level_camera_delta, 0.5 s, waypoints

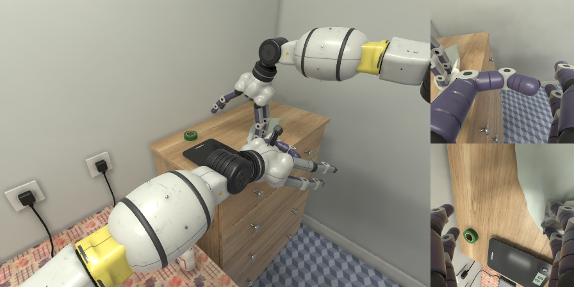R 92 463 926, -32 92 24, 74 40 -55, 202, tips 30 -117 235, 29 117 234, -29 116 235, -29 -117 235. L 249 456 651, 67 34 66, 66 13 -74, 65, tips 29 125 233, 29 35 156, -29 -117 235, -29 117 235. Camera 1485, -1 52 85, 100 2 0

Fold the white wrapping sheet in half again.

R498501491498516498500t500500500i500500501m500501500r500500500 L500500500500500500499t500499500i500500500r500500500
